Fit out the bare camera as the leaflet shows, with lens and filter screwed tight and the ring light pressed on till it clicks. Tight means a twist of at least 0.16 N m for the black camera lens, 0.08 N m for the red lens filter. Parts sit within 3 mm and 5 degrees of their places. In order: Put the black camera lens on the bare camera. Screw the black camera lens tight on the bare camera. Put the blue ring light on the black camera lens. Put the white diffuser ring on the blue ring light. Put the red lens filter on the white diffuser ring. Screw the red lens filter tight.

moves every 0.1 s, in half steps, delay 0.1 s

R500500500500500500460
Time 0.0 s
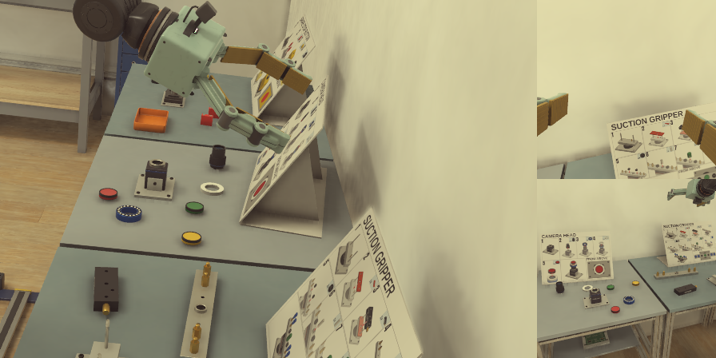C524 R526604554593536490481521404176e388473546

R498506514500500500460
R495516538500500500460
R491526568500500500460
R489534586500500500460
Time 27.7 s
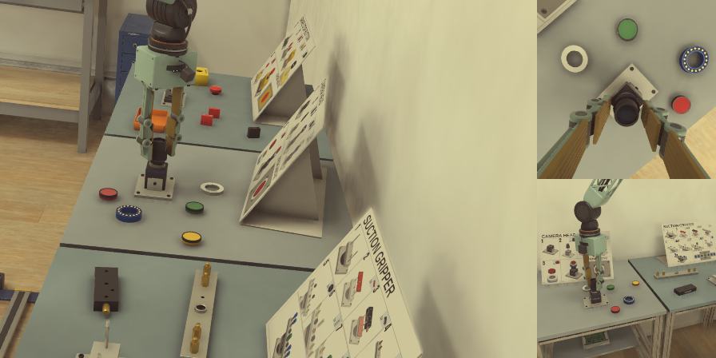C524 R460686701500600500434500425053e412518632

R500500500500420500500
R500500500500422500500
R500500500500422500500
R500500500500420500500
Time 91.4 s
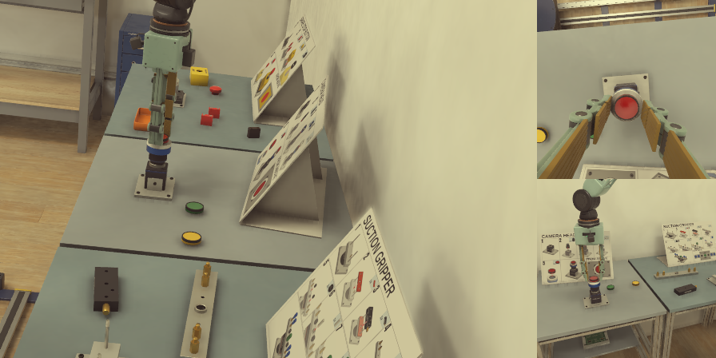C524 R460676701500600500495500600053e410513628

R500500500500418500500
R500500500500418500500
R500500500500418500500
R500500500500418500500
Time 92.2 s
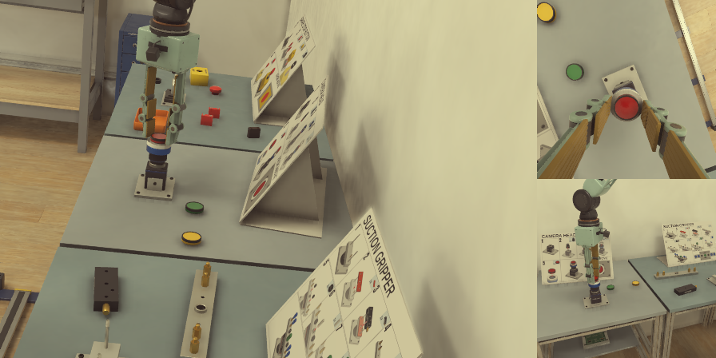C524 R460676701500600500406500534053e410513628

R500500500500418500500
R500500500500418500500
R500500500500418500500
R500500500500418500500
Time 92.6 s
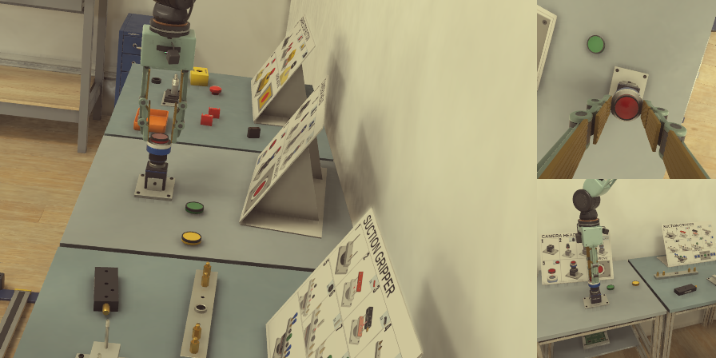C524 R460676701500600500406500465053e410513628

R500500500500418500500
R500500500500420500500
R500500500500420500500
R500500500500422500500
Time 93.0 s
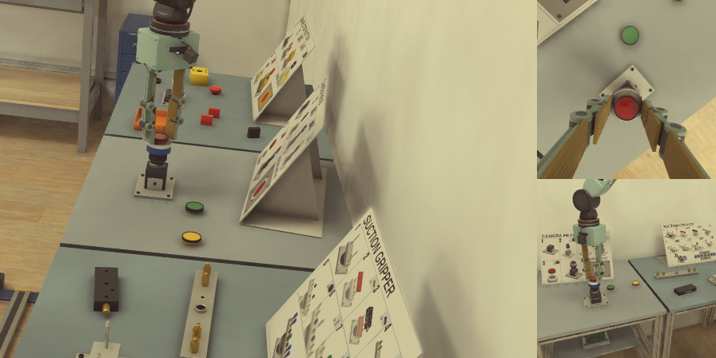C524 R460676701500600500438500422053e410513628

R500500500500422500500
R500500500500420500500
R500500500500420500500
R500500500500422500500
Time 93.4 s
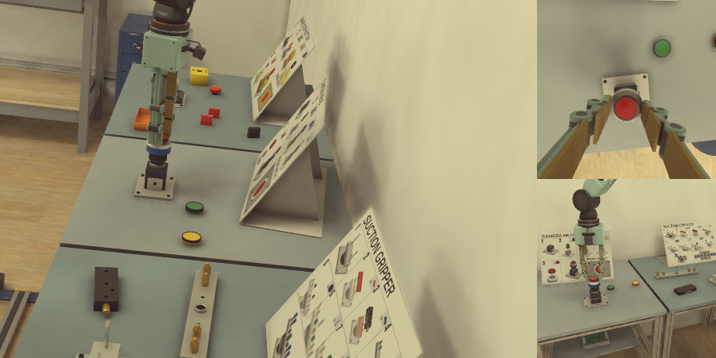C524 R460676701500600500493500400053e410513628

R500500500500422500500
R500500500500420500500
R500500500500420500500
R500500500500436500500
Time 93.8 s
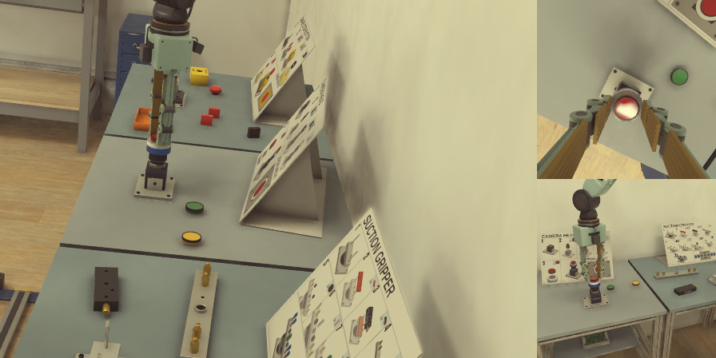C524 R460676701500600500551500414053e410513628

R500500500500468500500
hold
hold
R500500500500502500460
R500500500500502500460
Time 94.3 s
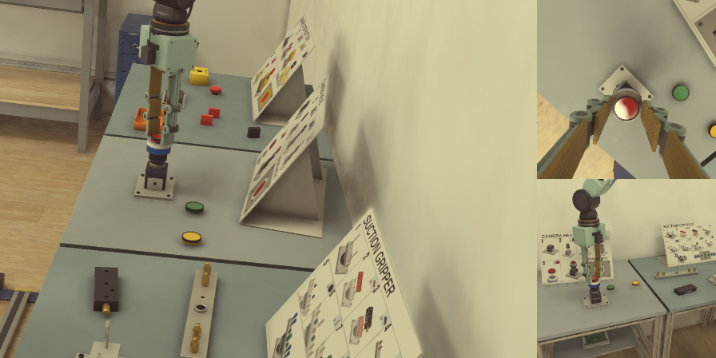C524 R460676701500600500563500422053e410513628

R500500500500500500460
R500500500500500500460
R500500500500500500490
R500500500500500500490
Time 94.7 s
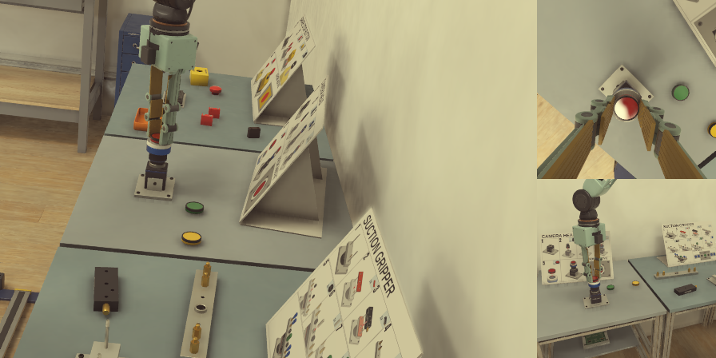C524 R460676701500600500563500422041e410513628

R500500500500504500490
R500500500500530500500
R500500500500562500500
R500500500500578500500
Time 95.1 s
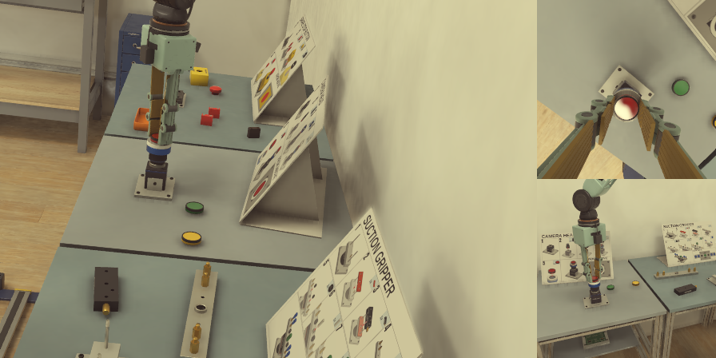C524 R460676701500600500536500407041e410513628

R500500500500580500500
R500500500500578500500
R500500500500578500500
R500500502500578500500
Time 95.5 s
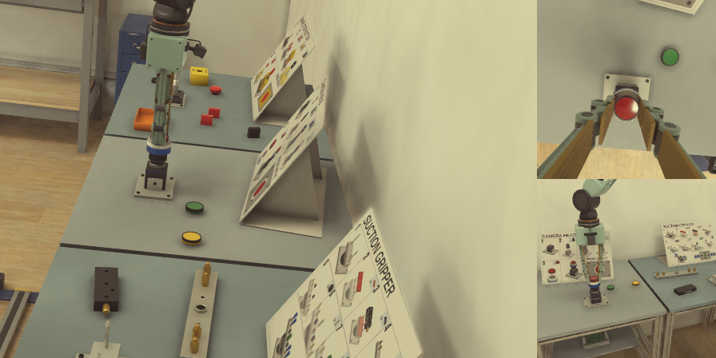C524 R460676701500600500477500403041e410513628

R500500502500580500500
R500500502500580500500
R500500500502580500500
R500500502500578500500
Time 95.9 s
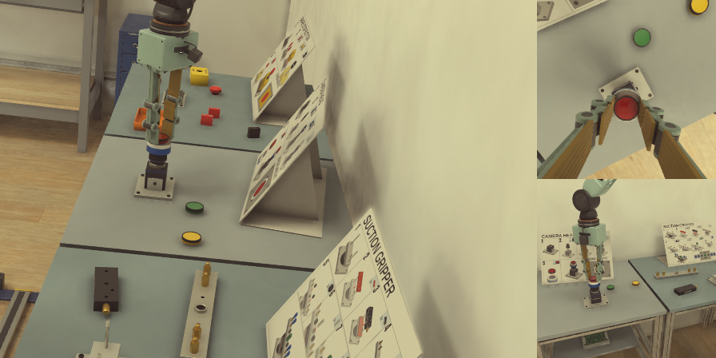C524 R460676701500600500431500428041e410513628

R500500502500578500500
R500500502500580500500
R500500502502580500500
R500498502500578500500
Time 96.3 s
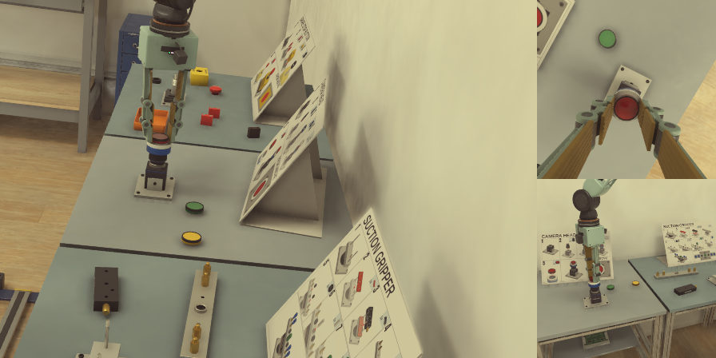C524 R460676701500600500401500487041e410513628

R500498502500578498500
R500498502500580500500
R500498502502580500500
R500498502502580498500
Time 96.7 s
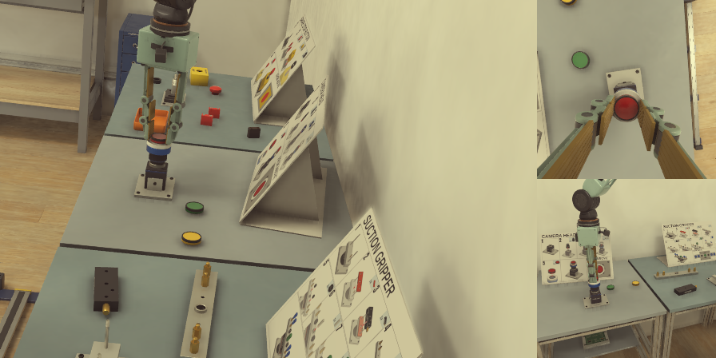C524 R460676701499600500408500539041e410513628

R500498502500578498500
R500498502500578500500
R500498502500580500500
R500498502500582500500
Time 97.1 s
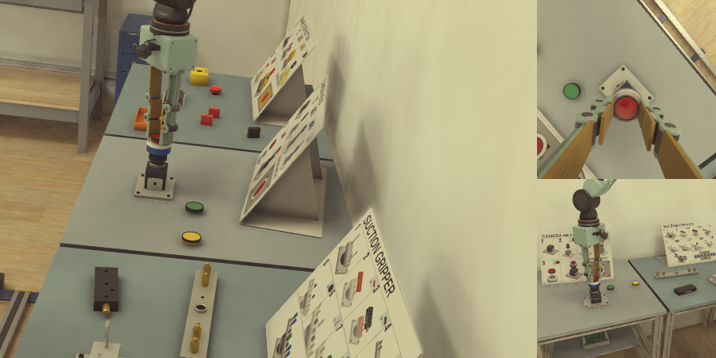C524 R460676701500600500447500585041e410513628

R502498502500582500500
R502498502500582500500
R500498502500582500500
R500498502500582498500
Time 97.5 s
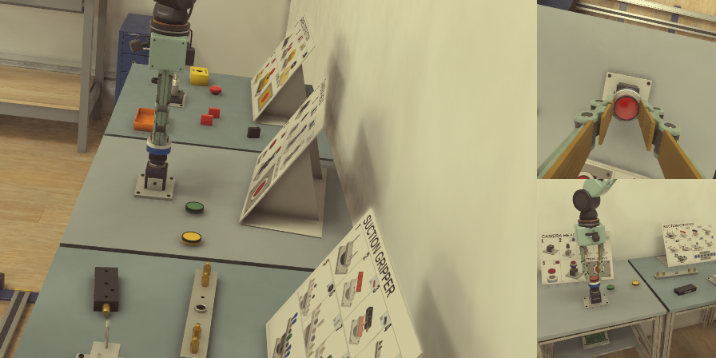C524 R460676701500600500506500600041e410513628

R500498502500582500500
R502498500500582500500
R502498500500582500500
R500498500500582500500
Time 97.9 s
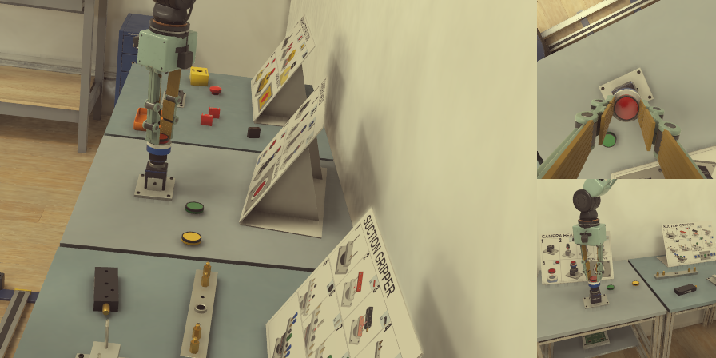C524 R460676701500600500569500572041e410513628

R500498500500582500500
R500498500500580500500
R500498500500580500500
R500498500500580500500
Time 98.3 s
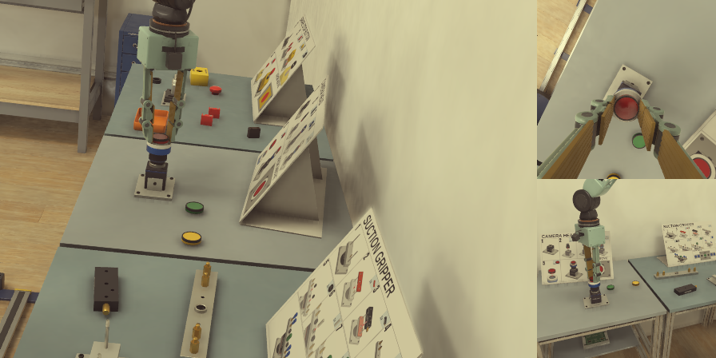C524 R460676701500600500596500526041e410513628

R500498500500580500500
R500498500500578500500
R500498500500560500500
R500498500500530500500
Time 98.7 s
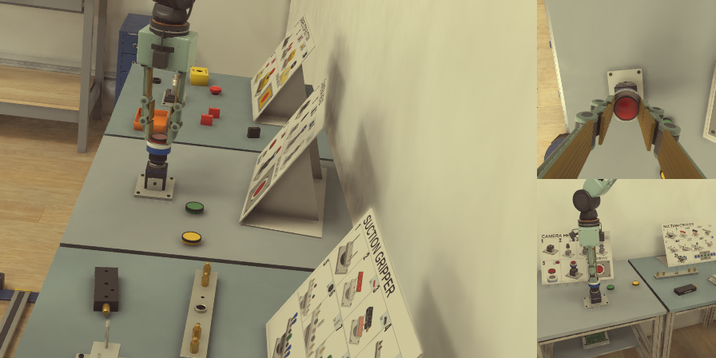C524 R460676701500600500596500472041e410513628

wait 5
R500496500
hold
hold
R500496500500500500511
hold
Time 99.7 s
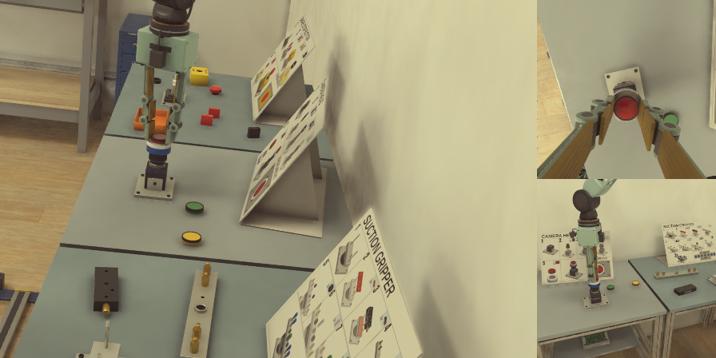C524 R460676701500600500595500469041e409513628

hold
hold
R500502500500482500500
R500500500500450500500
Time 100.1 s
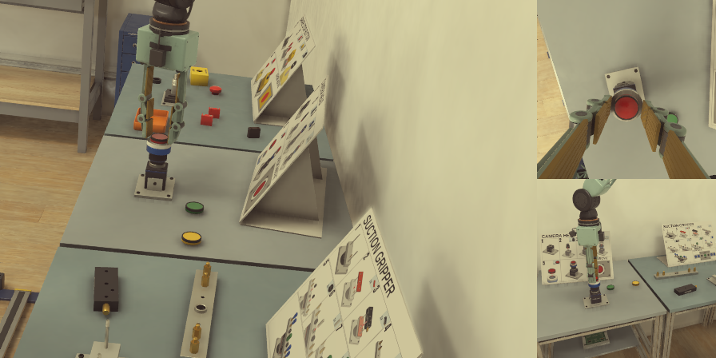C524 R460675701500600500596500470053e409513628

R500500500500426500500
R500500500500420500500
R500500500500420500500
R500500500500420500500
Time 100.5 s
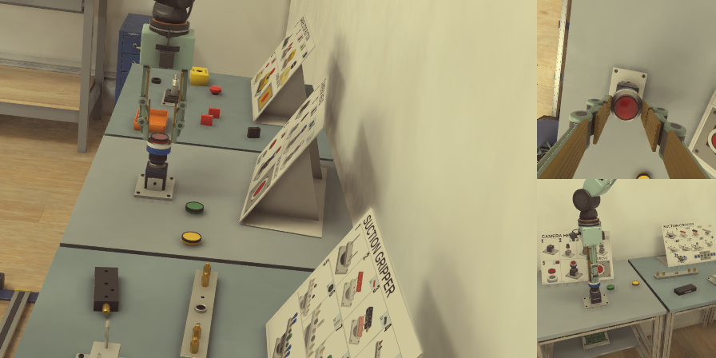C524 R460675701500600500595500531053e409513628

R500500500500420500500
R500500500500420500500
R500500500500422500500
R500500500500422500500
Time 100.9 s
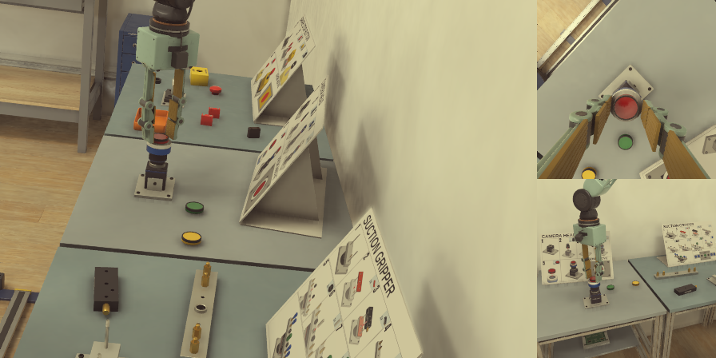C524 R460675701500600500561500580053e409513627

R500500500498420500500
R500500500498420500500
R500500500500422500500
R500500500500420500500
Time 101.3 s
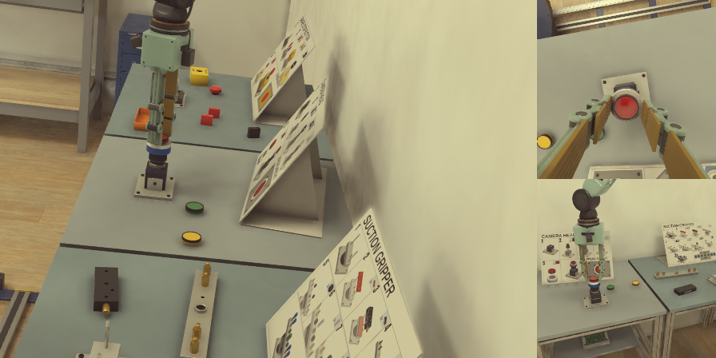C524 R460675701500600500512500599053e409513628

R500500500500420500500
R500500500500420500500
R500500500500422500500
R500500500500422500500
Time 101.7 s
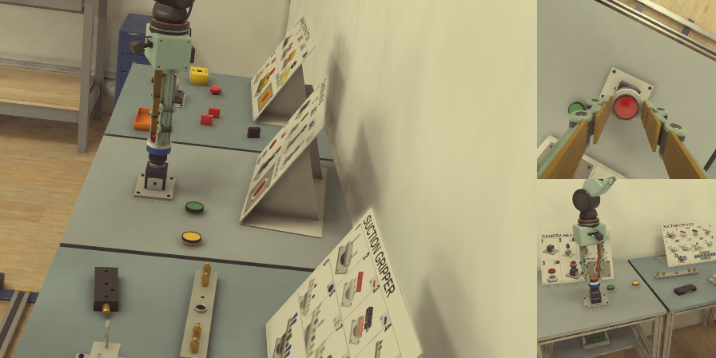C524 R460675701500600500447500585053e409513628

R500500500500420500500
R500500500500420500500
R500500500500440500500
R500500500500472500500
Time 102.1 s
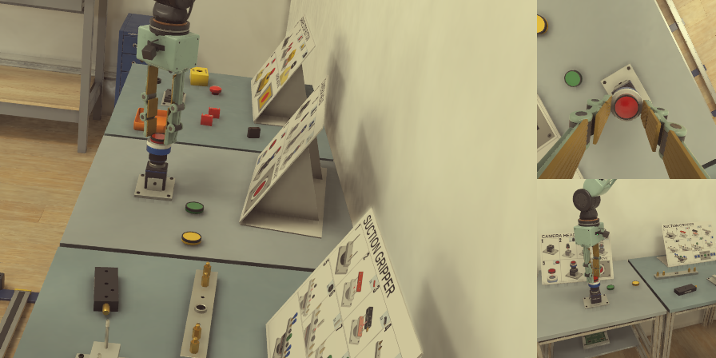C524 R460675701500600500410500544053e409513628

hold
R500500500500500500500
hold
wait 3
R500502500
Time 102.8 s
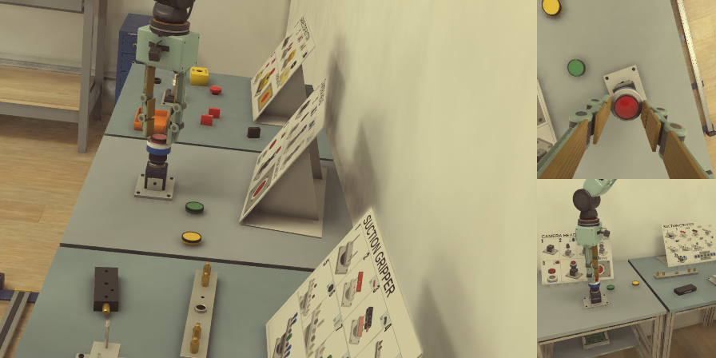C524 R460675701500600500409500541053e410513628

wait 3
R500500500500500500460
R500500500500500500460
R500500500500500500460
hold
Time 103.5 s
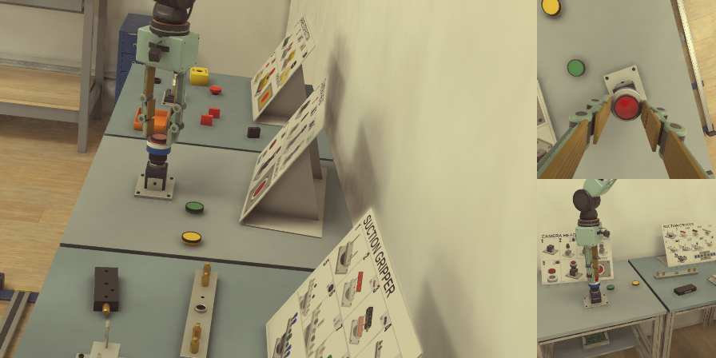C524 R460676701500600500409500541047e410513628

R500500500500500500460
R500500500500500500490
R500500500500506500490
R500500500500534500490
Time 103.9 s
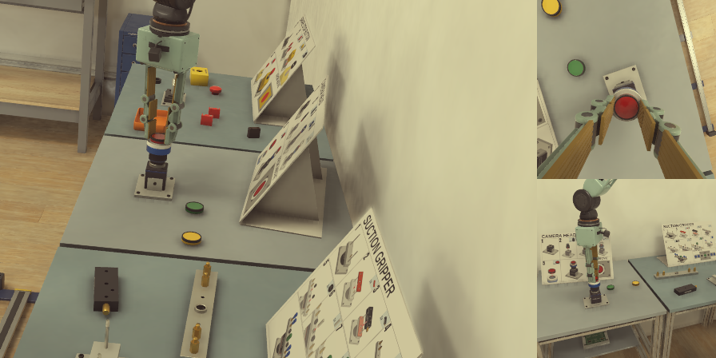C524 R460676701500600500409500542041e410513628

R500500500500566500500
R500500500500580500500
R500500500500580500500
R500500500500580500500
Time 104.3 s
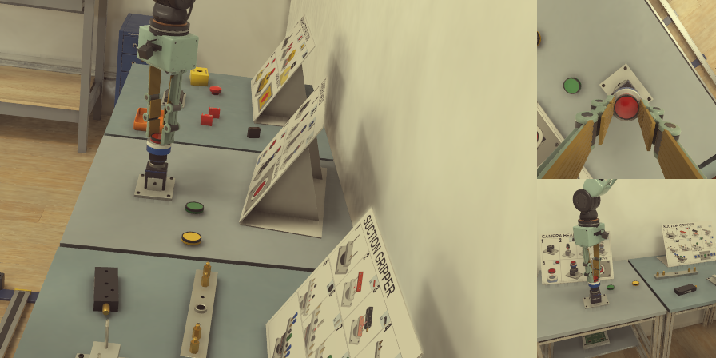C524 R460676701500600500439500579041e410513628

R500500500500582500500
R500500500500582500500
R500500500500580500500
R500500500500580500500
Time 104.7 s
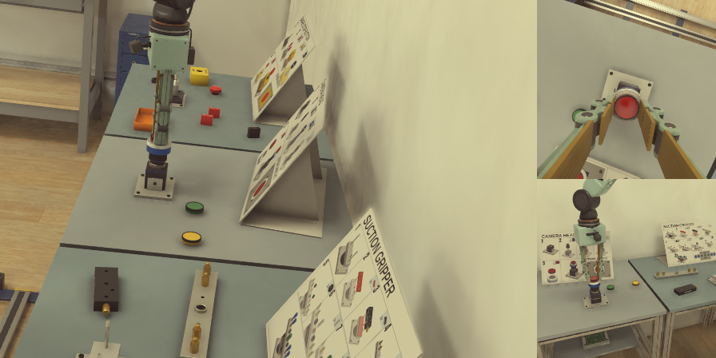C524 R460676701500600500496500600041e410513628

R500500502500582500500
R500500502500582500500
R500500502500580500500
R500500502500580500500
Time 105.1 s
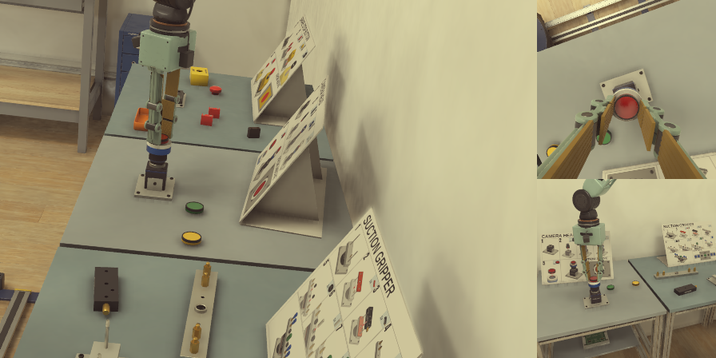C524 R460676701500600500561500579041e410513628

R500500502502582500500
R500500502502582500500
R500500502500578500500
R500500502500572500500
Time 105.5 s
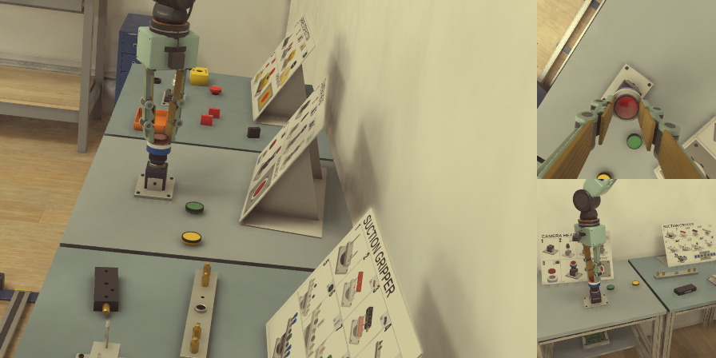C524 R460676701500600499595500530041e410513628

R500500502502562500500
R500500502502550500500
R500500500502530500500
hold
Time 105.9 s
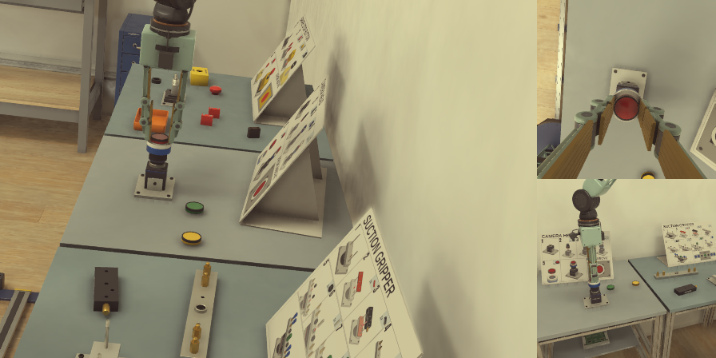C524 R460676701500600500600500496042e410513628

hold
R500500500498502500540
R500500500498502500540
R500500500500502500540
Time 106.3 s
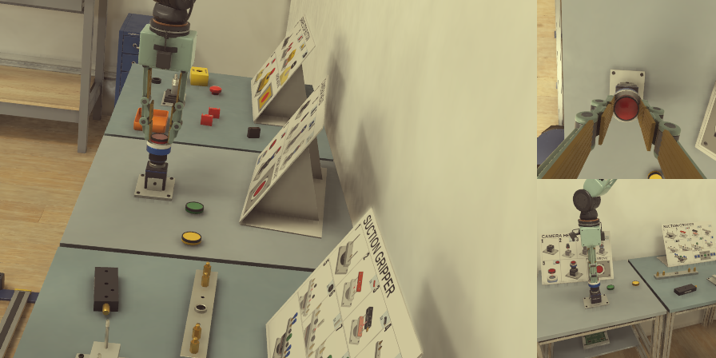C524 R460676701500600500600500496041e410513628

R500500500500502500540
R500500500500502500537
R500500500
hold
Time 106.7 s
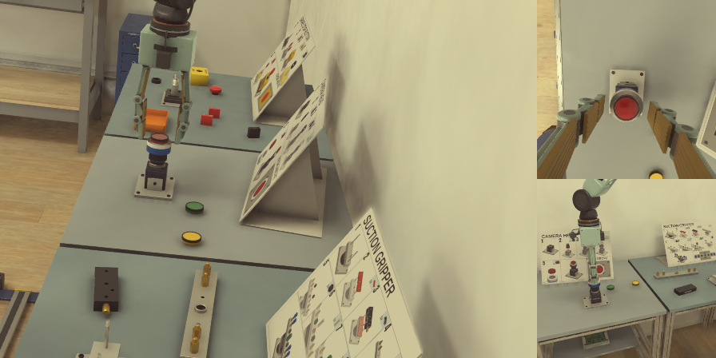C524 R460676701500600500600500495089e410513628

hold
R500496500
R500474498
R500450496502500500500
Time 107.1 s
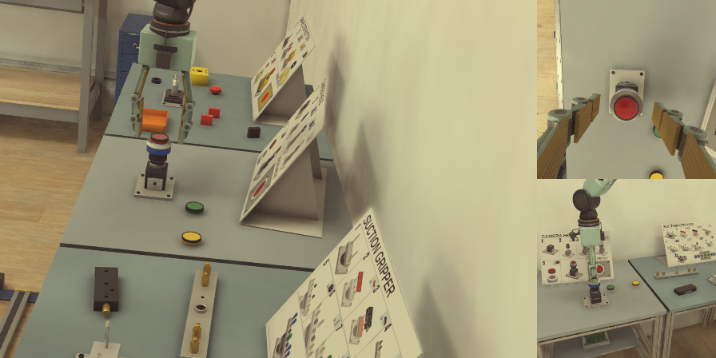C524 R460675701500600500600500494090e409512627

R502438494514500506500
R504442490528500512500
R508450482536500515500
R506458478538500515500
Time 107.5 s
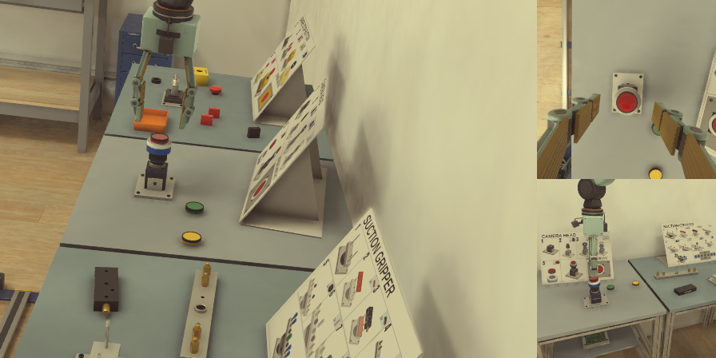C524 R460661699494598516600507495090e409503614

R510466474536500515500
R514472468536500517500
R515474464534500514500
R516478466528500512500
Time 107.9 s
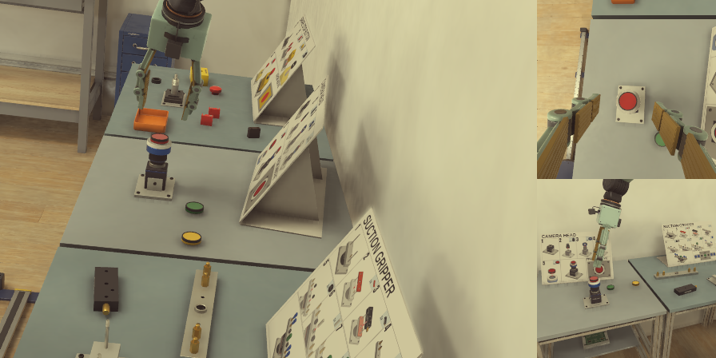C524 R462655693487592538599515497090e413497599

R510486480516500508500
hold
R498502500500498502500
hold
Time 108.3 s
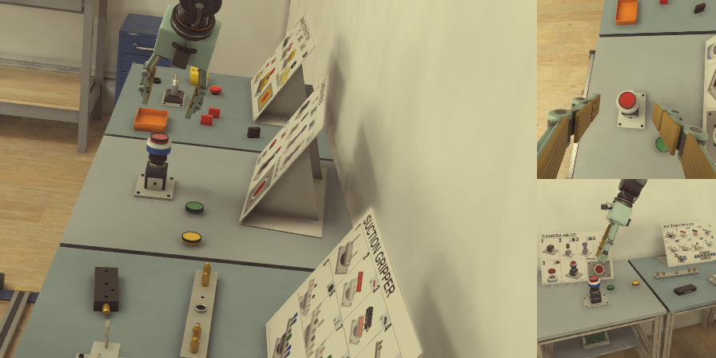C524 R464653690483587547598520500090e415496595

hold
hold
hold
hold
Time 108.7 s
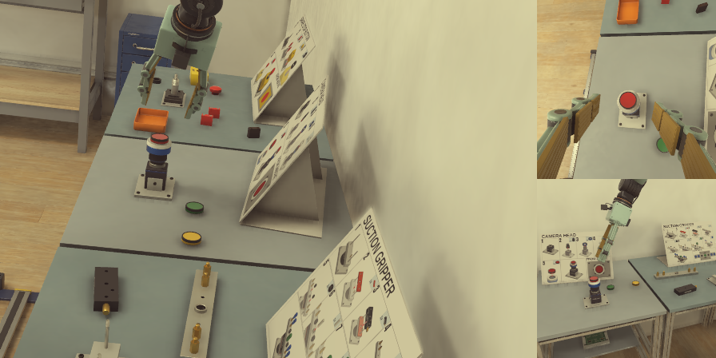C524 R464653690482587547598520500090e416496595

hold
hold
hold
hold
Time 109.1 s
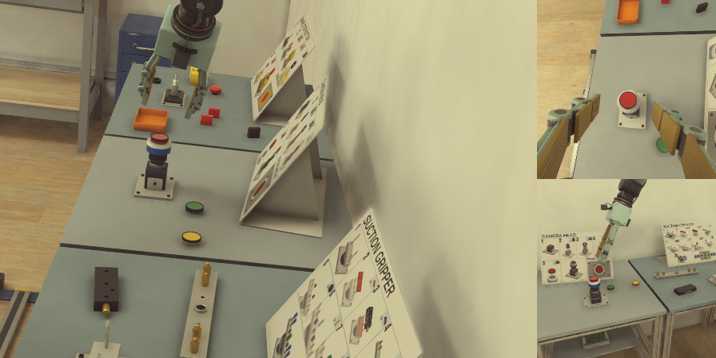C524 R464653690482587547598520500090e416496595

hold
hold
hold
hold
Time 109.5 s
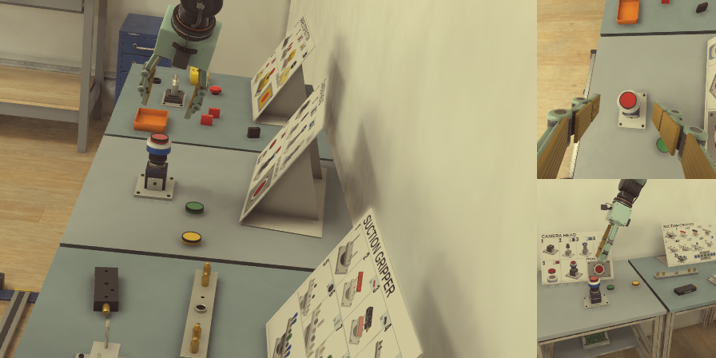C524 R464653690482587547598520500090e416496595

done
